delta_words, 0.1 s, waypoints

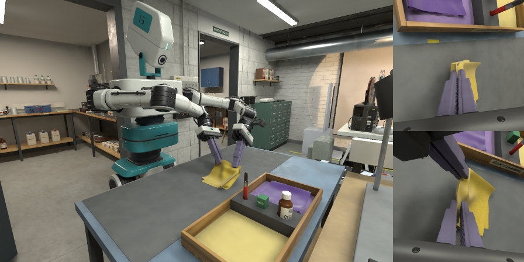R 100 300 784, 31 76 -57, -68 -24 -70, 7. L 158 299 732, -31 76 -57, -54 -64 -55, 2. Base. Camera 364, 0 20 98, 100 1 0

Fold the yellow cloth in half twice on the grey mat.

R right 0 tipaway 0 open 27 L left 1 up 1 tipaway 0 open 1 B500500500
